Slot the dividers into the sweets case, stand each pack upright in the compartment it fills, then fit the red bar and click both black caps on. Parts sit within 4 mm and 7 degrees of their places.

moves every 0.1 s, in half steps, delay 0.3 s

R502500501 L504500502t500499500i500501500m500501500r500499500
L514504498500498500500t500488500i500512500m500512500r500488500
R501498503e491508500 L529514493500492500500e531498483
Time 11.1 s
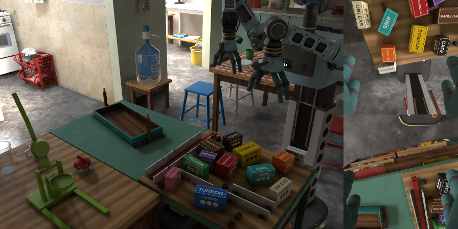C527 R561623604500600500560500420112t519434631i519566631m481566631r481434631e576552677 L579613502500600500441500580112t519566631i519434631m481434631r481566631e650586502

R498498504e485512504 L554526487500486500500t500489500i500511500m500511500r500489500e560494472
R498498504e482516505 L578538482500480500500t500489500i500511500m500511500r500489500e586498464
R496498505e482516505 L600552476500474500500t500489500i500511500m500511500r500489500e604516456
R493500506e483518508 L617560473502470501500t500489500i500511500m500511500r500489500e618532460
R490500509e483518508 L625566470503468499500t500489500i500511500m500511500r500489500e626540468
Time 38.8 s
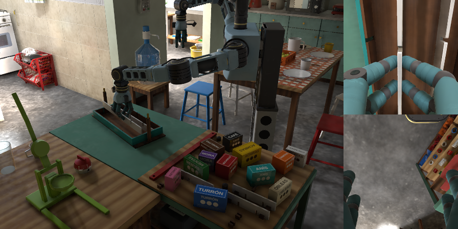C527 R513623723500600500482500402112t519434631i519566631m481566631r481434631e582562756 L435680597495600501580504560000t519506630i519492631m481492630r481506630e505612560

L505500502
L505500502502496501500
L505502502
L504506500502500501500
L502510496502502501500
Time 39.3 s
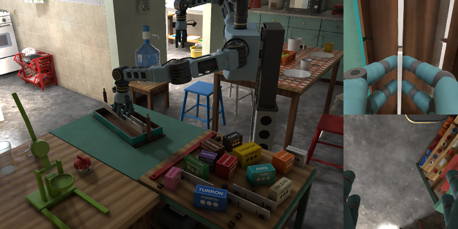C527 R512623723500600500482500402112t519434631i519566631m481566631r481434631e582562756 L436681597495600501579503562000t519507630i519492631m481492630r481506630e505612560

L501514494502504501500
L500514496
L500510496
L499506497501500503500
L500502496501498503500
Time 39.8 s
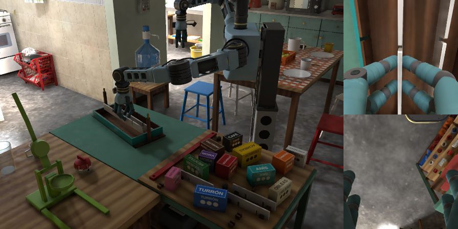C527 R513623723500600500482500402112t519434631i519566631m481566631r481434631e582562756 L436682597496600501579503561000t519507630i519492631m481492630r481506630e505613560

L498500495
L498498495502498501500
L497498497502498501500
hold
L499500497501498503500
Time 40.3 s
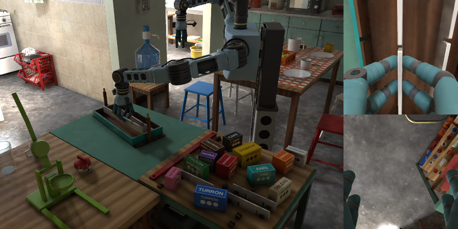C527 R513623723500600500482500402112t519434631i519566631m481566631r481434631e582562756 L435683596496600500579503562000t519507630i519492631m481492630r481507630e504613561

hold
L500502500
L503506503500502500500
L504508506500504500500
L505508504500504500500
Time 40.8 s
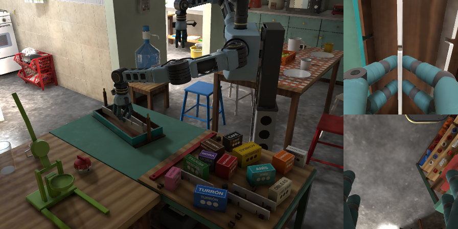C527 R513623723500600500482500402112t519434631i519566631m481566631r481434631e582562756 L435683596496600499578504563000t519507630i519492631m481492630r481507630e504613562

L503504503i500532477r500472483
hold
hold
hold
L500508500
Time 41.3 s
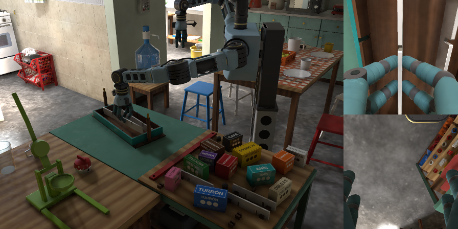C527 R513623723500600500482500402112t519434631i519566631m481566631r481434631e582562756 L435684597498600497579503561000t519507630i519492631m481492630r481507630e504614563

L500516500
L499524502
L502528501
L500536500502502501500
L500542500502502501500t500480488i500530480r500471481
hold
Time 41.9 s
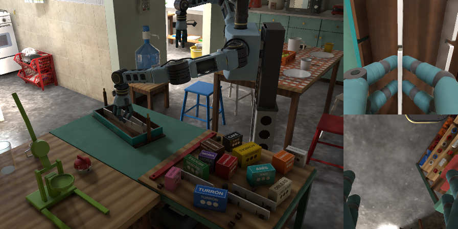C527 R513623723500600500482500402112t519434631i519566631m481566631r481434631e581562756 L435685597497600497579504562000t518507630i519492631m481492630r481507630e503615564

hold
hold
hold
L499522497
L499504497
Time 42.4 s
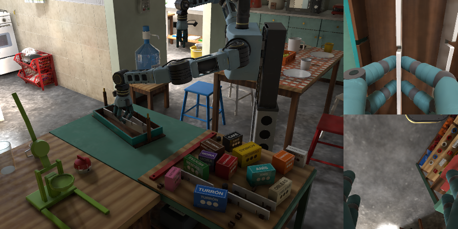C527 R514623723500600500482500402112t519434631i519566631m481566631r481434631e581562756 L435686597495600498579505561000t518505629i519491630m481491630r481505629e503615564

L498484499
L498462499
L502444501
L505436502
L508446501
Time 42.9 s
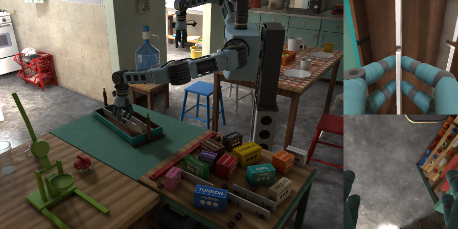C527 R512623722500600500482500402112t519434631i519566631m481566631r481434631e581563756 L434683597497600498579504561000t518505629i519490631m481491630r481505629e504614563

L504462500
L503480499
hold
hold
hold
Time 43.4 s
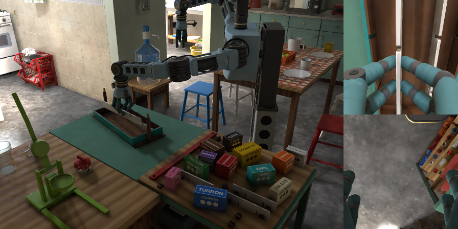C527 R513623723500600500482500402112t519434631i519566631m481566631r481434631e582562756 L435674597496600498579504561000t518505629i519490631m481491630r481505629e504610561

hold
L504510502500498504500
L505522504500494509500
L505530504500496509500
L505530502
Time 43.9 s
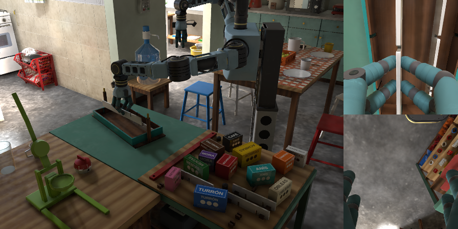C527 R513623723500600500482500402112t519434631i519566631m481566631r481434631e582562756 L435675597495600498579505561000t518505629i519490631m481491630r481505629e504610561

L504524500501500503500
L504518500
L503510499
L501504498
L499500497500502500500
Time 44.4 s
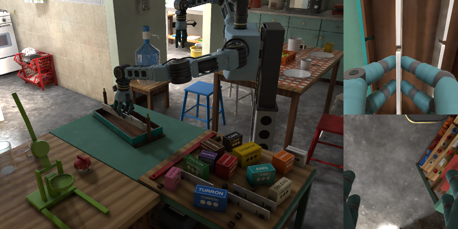C527 R513623723500600500482500402112t519434631i519566631m481566631r481434631e582562756 L436680598492600498578507563000t518505629i519490631m481491630r481505629e505612559

L500500496
L500500496
L498500495500502500500
L497500497500504500500
L497500497
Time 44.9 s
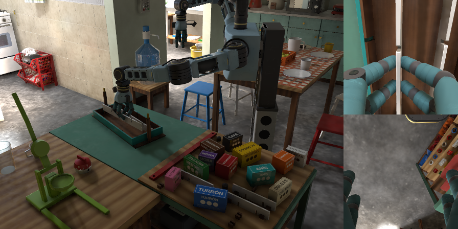C527 R513623723500600500482500402112t519434631i519566631m481566631r481434631e582562756 L435681597492600499578507562000t518505629i519490631m481491630r481505629e505612559

L503504499499500502500
L507508499499496502500
L507512499
L506514501e498500505
hold
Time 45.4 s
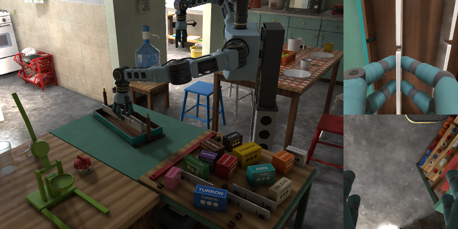C527 R513623723500600500482500402112t519434631i519566631m481566631r481434631e582562756 L435682597492600498578508562000t518505629i519490631m481491630r481505629e505613560

L505502502
L505498502
L505496502498502499500
hold
L505496502499504497500
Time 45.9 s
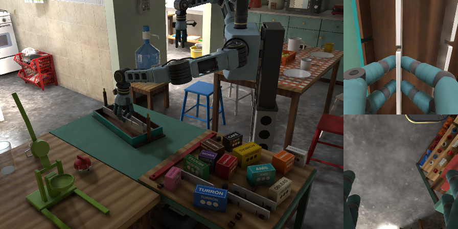C527 R512623723500600500482500402112t519434631i519566631m481566631r481434631e582562756 L435684597492600498578508562000t518505629i519490631m481491630r481505629e505613560

hold
L505498502
hold
L503500499
L499504497498498499500
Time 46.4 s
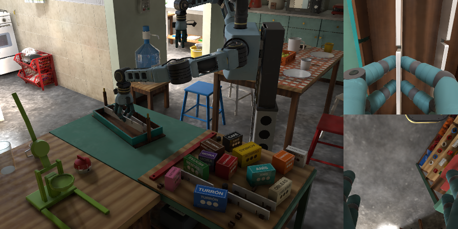C527 R512623723500600500482500402112t519434631i519566631m481566631r481434631e582562756 L436683598493600498579507560000t518505629i519490631m481491630r481505629e505612560

L495508498496496498500
hold
hold
hold
hold
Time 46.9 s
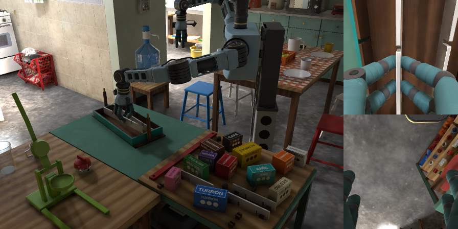C527 R513623723500600500482500402112t519434631i519566631m481566631r481434631e582562756 L435684597494600496579507562000t518505629i519491631m481490630r481505629e504613562

L502484501
L502468501
L502454501
L503450499
L503454499
L503464499
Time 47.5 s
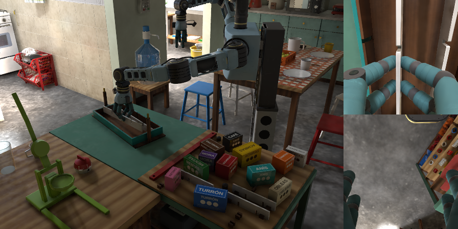C527 R512623723500600500482500402112t519434631i519566631m481566631r481434631e582562756 L435680597494600496579508561000t518505629i519490631m481490630r481505629e504611561

L503478499
hold
hold
hold
L501512498512502507500
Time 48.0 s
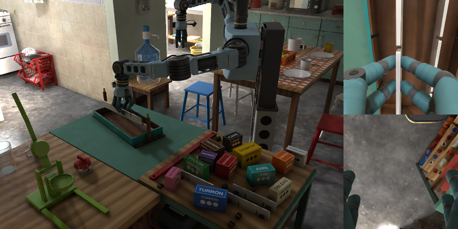C527 R513623723500600500482500402112t519434631i519566631m481566631r481434631e582562756 L435673597494600496578508562000t518505629i519490631m481490630r481505629e504609560

L501524498520504513500
L502532496520504513500
L502530496512502507500
L501524498
L502518501502500501500
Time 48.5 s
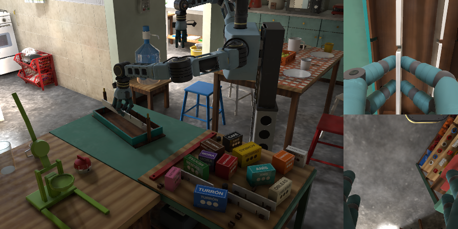C527 R513623723500600500482500402112t519434631i519566631m481566631r481434631e582562756 L435677597488599504579507561000t518505629i519490631m481490630r481505629e507611556

L504510502502500501500
L505504502502498501500
hold
L505500502
L505500502500498500500
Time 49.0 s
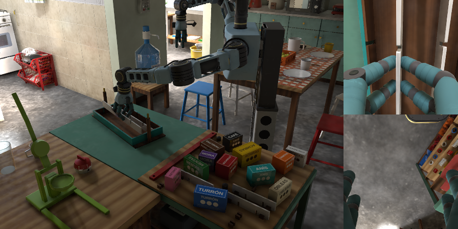C527 R512623723500600500482500402112t519434631i519566631m481566631r481434631e582562756 L435681597487599507579506561000t518505629i519490631m481490630r481505629e507612555

L505500502500496500500
L505498502
L505500502
L504504500
L503510497500502500500
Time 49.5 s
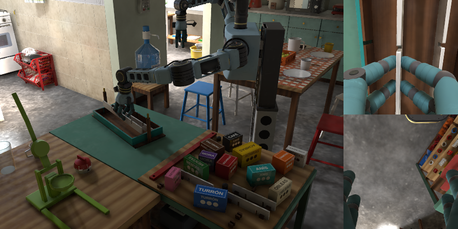C527 R512623723500600500482500402112t519434631i519566631m481566631r481434631e582562756 L436681598487599507578506563000t518505629i519491631m481490631r481505629e507612555

L502512495
L502514496
L500508496t500482490i500531480m500532479r500474482
hold
L500500496
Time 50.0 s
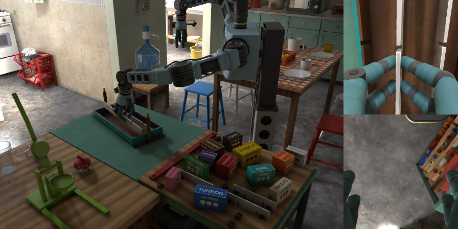C527 R512623723500600500482500402112t519434631i519566631m481566631r481434631e582562756 L436683598487599507579506562000t518505629i519490631m481490631r481505629e507613555

L500498496498498499500
L500498496
L500498496498496499500
L500496496
L500496496
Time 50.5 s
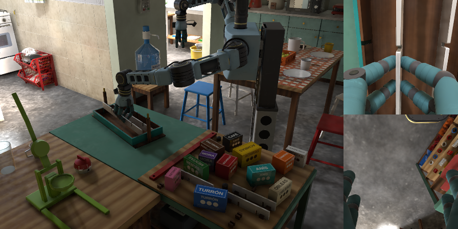C527 R512623723500600500482500402112t519434631i519566631m481566631r481434631e582562756 L435684597487599506578506562000t518505629i519490631m481490630r481505629e507613555

L499496497498498499500
L501498498
L502502501496502498500
L503508503
L505508504496502498500
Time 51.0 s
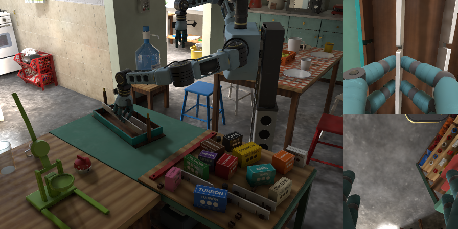C527 R513623723500600500482500402112t519434631i519566631m481566631r481434631e582562756 L435683597488599506577506563000t518505629i519491631m481490631r481505629e507613556

hold
hold
hold
hold
L503506499499500502500
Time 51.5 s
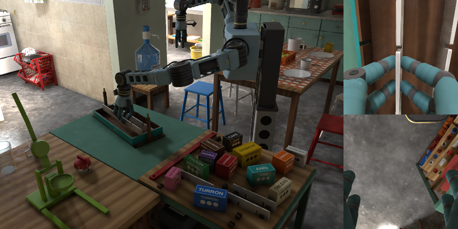C527 R512623723500600500482500402112t519434631i519566631m481566631r481434631e582562756 L435685597489599504578506562000t518505629i519490631m481490630r481505629e506614557

L503514499497500503500
L503520499
L502522501
L502522501499500502500
L503520499
L503514499
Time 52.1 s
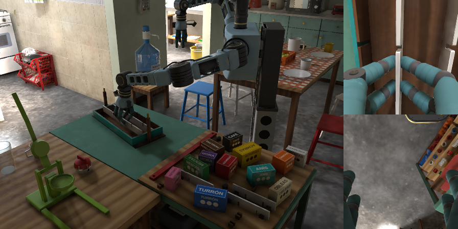C527 R513623723500600500482500402112t519434631i519566631m481566631r481434631e582562756 L435688597488599502578508562000t518505629i519490631m481490630r481505629e506615558

hold
hold
hold
hold
L503500499t500491495i500517492m500517491r500486492
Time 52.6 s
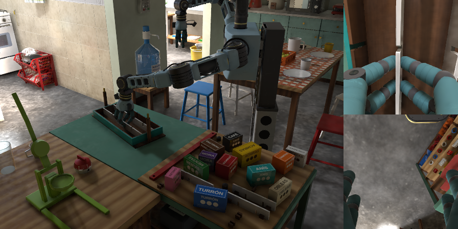C527 R513623723500600500482500402112t519434631i519566631m481566631r481434631e582562756 L435691598487599502578509562000t518505629i519490631m481490630r481505629e506616558

Lt500501500i500499500m500499500r500499500
Lt500502500i500498500m500498500r500502500
L503496499t500504500i500496500m500496500r500504500
L503482499t500508501i500494500m500494500r500509501
L503460497t500510502i500494500m500493500r500511501
L508434491i500496500m500496500r500508501
L517418481m500499500
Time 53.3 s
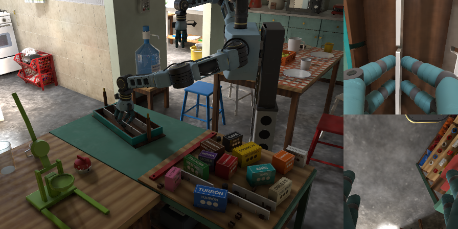C527 R512623723500600500482500402112t519434631i519566631m481566631r481434631e582562756 L435690598487599502578509562007t518510629i519486631m481486631r481509630e506616558

L535412461501500498500
L553416438499500497500
L567420416500500496500
L576420407498498495500
L580418402499498493500
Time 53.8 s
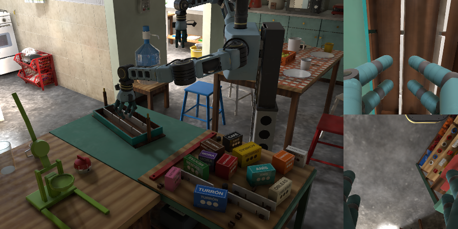C527 R512623723500600500482500402112t519434631i519566631m481566631r481434631e582562756 L440674592487599502578509562019t518517631i519482631m481482631r481517631e511609548

L583422401
L581440400
L584460399499500493500
L586486394
L590506389499498493500
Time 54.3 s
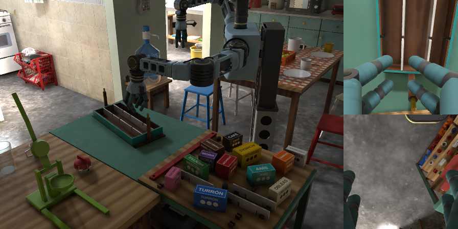C527 R513623723500600500482500402112t519434631i519566631m481566631r481434631e582562756 L457657571489599502577508563019t518517631i519482631m481482631r481517631e529604530

L594520386499498493500
L597524383499498493500e612508468
Re498504499 L597526383e613512477
L595526382499500493500e609512487
L595526384e603510495
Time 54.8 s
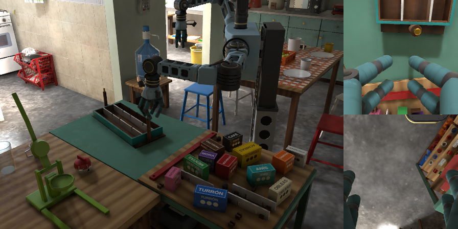C527 R513623722500600500482500402112t519434631i519566631m481566631r481434631e581562756 L477658547492600501577505563019t518517631i519482631m481482631r481517631e553605519

L595526384499498493500
L596526385
L596526385498498495500
L596526387498500495500e571502514
L590524391498498495500e562502514
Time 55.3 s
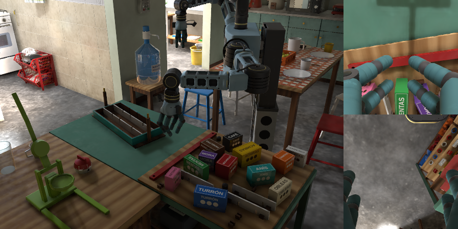C527 R513623722500600500482500402112t519434631i519566631m481566631r481434631e581562756 L497664521496600501577503564019t518517631i519482631m481482631r481517631e576606518

L579522404e545504513
L569518419498498495500e533504510
L554514436e521502507
L540510454
L525504474
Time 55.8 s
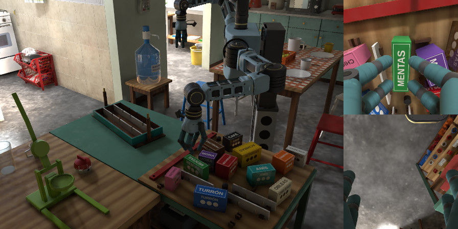C527 R513623722500600500482500402112t519434631i519566631m481566631r481434631e581562756 L516669498499600501576501564019t518517631i519482631m481482631r481517631e589607521

hold
hold
hold
hold
hold
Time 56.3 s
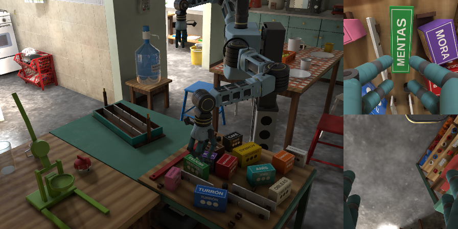C527 R513623722500600500482500402112t519434631i519566631m481566631r481434631e581562756 L521670492500600500576500565019t518517631i519482631m481482631r481517631e591607522

hold
L501498503
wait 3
L502514501t500506500i500494500m500494500r500506500
L502532501t500511500i500490500m500489500r500511500
L502546501m500490500
L502552501
L504546502
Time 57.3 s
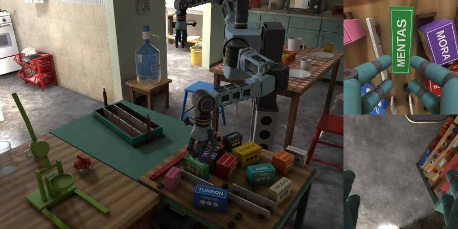C527 R513623722500600500482500402112t519434631i519566631m481566631r481434631e581562756 L521673492500600500576500565028t518522631i519478631m481478631r481522631e591607522

L504534502
L504518502
hold
hold
hold
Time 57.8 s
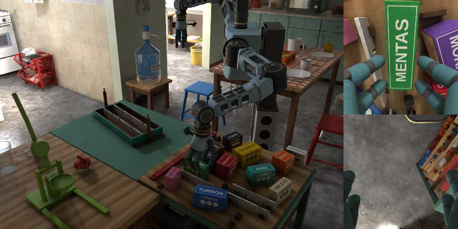C527 R512623722500600500482500402112t519434631i519566631m481566631r481434631e581562756 L521682492500600500576500565040t518528631i519472631m481472631r481528631e589607521

Lt500495500i500506500m500505500r500495500
Lr500490500
Lt500495500r500496500
Lt500495500i500506500m500505500r500496500
L501500503500502500500t500497499i500506498m500505499r500495499
Lt500491497i500516494m500515495r500485495
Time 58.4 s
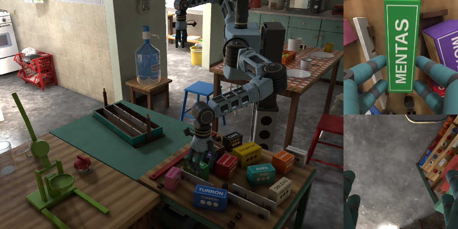C527 R513623722500600500482500402112t519434631i519566631m481566631r481434631e581562756 L521682492500600500576500565032t518524631i519476632m481475631r481523631e589607521

Lt500485494i500525490m500524491r500476491
L502498501t500483494i500527489m500526490r500474489
Li500526489m500525490
hold
L502494501
L502476501e505504502
L501454503500498500500e514500504
L500440504500486500500e514496504
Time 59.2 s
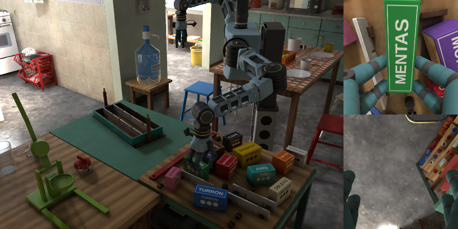C527 R512623722500600500482500402112t519434631i519566631m481566631r481434631e581562756 L521682492500600500577500564027t518522630i519478631m481478631r481521630e589607521

L500438504500472500500e508494501
Re500494500 L497444507500456500500e502496501
L495454507502442501500
L492464508502432501500
L492470509500428500500
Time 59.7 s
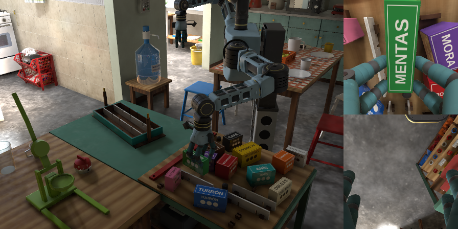C527 R513623722500600500482500402112t519434631i519566631m481566631r481434631e581563756 L521672493500600500570500572027t518522630i519478631m481478631r481521630e591607522

L492474509500426500500e496498498
L492478509500426500500e496502498
L493486510500424500500e492506499
L492490509500424500500
L492494509500424500500
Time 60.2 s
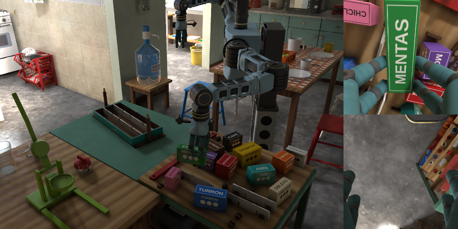C527 R512623722500600500482500402112t519434631i519566631m481566631r481434631e581563756 L519665494500600500524500597027t518522630i519478631m481478631r481521630e590606521

L492496509500424500500
L493496510499426502500e498502499
L493496510499426502500e498504499
L494496508501424503500e496504498
L492496509502424501500e490504498
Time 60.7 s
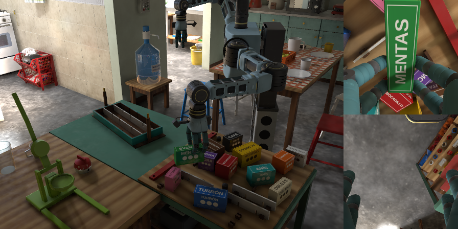C527 R513623722500600500482500402112t519434631i519566631m481566631r481434631e581562756 L516664496500600500467500594027t518522630i519478631m481478631r481521630e589606521

L492496509502424501500e493500497
L492498509500424500500e492500499
L492498508500424500500e496502498
L492496509500426500500e492502499
L493496510500426500500e490504498
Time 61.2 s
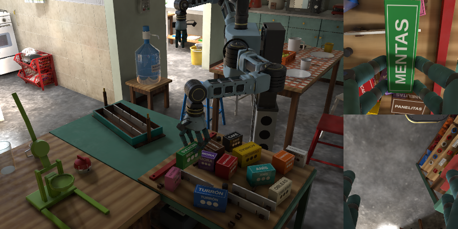C527 R512623722500600500482500402112t519434631i519566631m481566631r481434631e581563756 L514663498500600500420499560027t518522630i519478631m481478631r481521630e587606520

L493496510500424500500
L493498510500424500500
L492498508500424500500
L492496509500424500500
L492496509500424500500e490506498
